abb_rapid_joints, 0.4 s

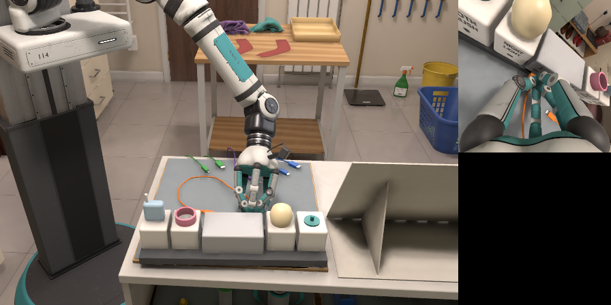R joints -27 76 65 -71 52 -126, 750 146 918, 50 -58 -64, -84 -51 -19, 4, tips 0 -3 145, 10 1 147, 1 8 146, -8 18 144, -14 -10 143. Torso joints 860. Base. Camera 1299 -414 1560, -64 56 -53, 67 75 0
MoveAbsJ [-27.3,76.2,65.3,-70.6,52.3,-125.6], vmax, fine, tool0;
g_MoveTo 4.5;
Set_thumb [0.0,-2.5,144.9];
Set_index [10.2,1.2,146.8];
Set_middle [0.5,8.5,146.2];
Set_ring [-8.5,17.8,144.0];
Set_little [-14.2,-10.3,142.9];
Set_torso [860.2];
Set_base [0.0,0.0,0.0];

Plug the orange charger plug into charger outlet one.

MoveAbsJ [-30.1,83.3,56.9,-74.3,63.1,-127.1], vmax, fine, tool0;
g_MoveTo 0.0;
Set_thumb [0.0,5.4,140.0];
Set_index [-6.7,2.6,136.0];
Set_middle [-5.0,-6.8,136.2];
Set_ring [-6.2,8.0,139.3];
Set_little [-9.5,-2.9,140.0];
Set_base [0.0,0.1,0.0];
